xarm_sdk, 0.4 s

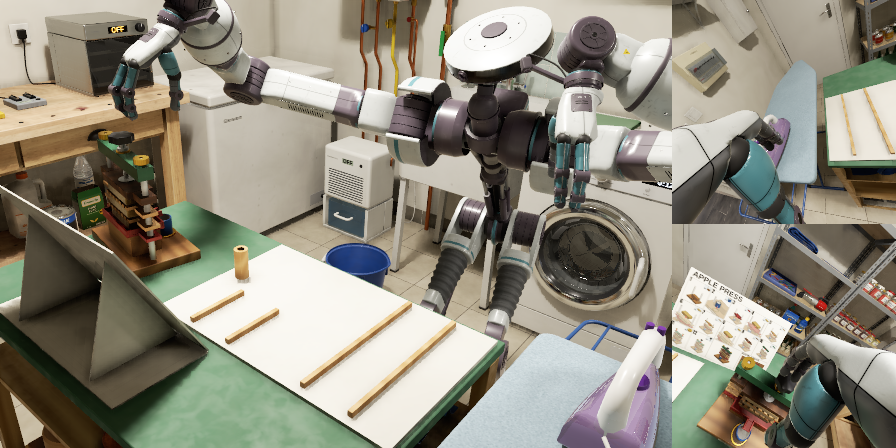R 683 -570 336, 0 0 -100, 94 -33 0, 81, tips 21 8 153, 34 109 155, 9 109 155. L 514 252 286, 0 0 -100, -94 -34 0, 119, tips 21 14 152, 30 -130 154, 6 -130 154. Camera 1583 394 684, -78 -44 -44, -50 87 3
right.set_servo_cartesian([682.7, -569.6, 335.6, 179.9, 0.0, 70.7])
right.set_gripper_position(576)
right.move_thumb(21.1, 7.8, 153.4)
right.move_index(33.9, 108.8, 154.7)
right.move_middle(8.7, 108.8, 154.6)
left.set_servo_cartesian([514.1, 251.6, 285.7, 179.8, -0.1, -70.1])
left.set_gripper_position(850)
left.move_thumb(21.4, 13.6, 151.9)
left.move_index(29.9, -129.6, 153.6)
left.move_middle(5.8, -130.1, 154.5)

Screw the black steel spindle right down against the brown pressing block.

right.set_servo_cartesian([624.0, -534.3, 338.7, 180.0, -0.1, 67.2])
right.set_gripper_position(709)
right.move_thumb(21.2, -1.6, 153.4)
right.move_index(33.9, 118.1, 154.7)
right.move_middle(8.7, 118.1, 154.6)
left.set_servo_cartesian([514.3, 251.4, 285.8, 179.8, -0.1, -70.1])
